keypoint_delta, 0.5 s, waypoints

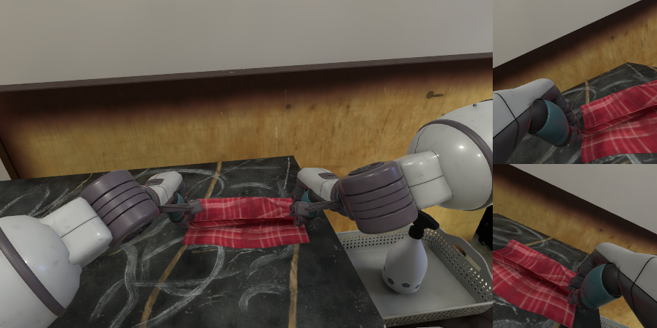R 102 428 507, -20 94 27, -6 -29 96, 0, tips 22 50 154, 31 64 155, 6 60 154. L -150 431 514, 14 94 31, 14 29 -95, 0, tips 20 -49 154, 25 -65 155, 9 -56 79. Camera 1228, -1 50 86, 100 3 0

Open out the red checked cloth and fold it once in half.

R503510489499503492498501501t503532486i497478490m501491496 L502510493502500497502500497t505468487i505531486m500500500
